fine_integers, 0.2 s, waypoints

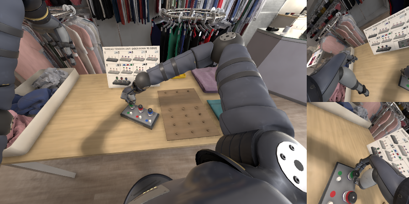R 547 -114 90, 0 0 -100, 91 40 0, 17, tips 15 31 123, 24 63 125, 6 64 124, -10 43 56, -22 42 51. L 608 48 378, 0 0 -100, -100 0 0, 96, tips 15 12 123, 21 -106 124, 4 -106 125, -13 -107 122, -28 -104 102. Base. Camera 119 -37 545, 59 -32 -74, -47 -88 0
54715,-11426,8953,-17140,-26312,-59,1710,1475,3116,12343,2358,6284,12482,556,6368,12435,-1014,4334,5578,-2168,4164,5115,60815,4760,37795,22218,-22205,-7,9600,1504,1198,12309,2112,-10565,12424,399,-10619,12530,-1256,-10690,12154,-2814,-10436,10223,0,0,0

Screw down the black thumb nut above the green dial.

54814,-11491,8836,-21457,-22945,75,231,1457,4309,11958,2234,5608,12286,554,5725,12205,-1027,4366,5548,-2113,4124,5157,60879,4710,37759,22218,-22202,-13,9600,1504,1196,12309,2112,-10564,12424,399,-10617,12530,-1256,-10692,12153,-2814,-10436,10223,-3,2,-2
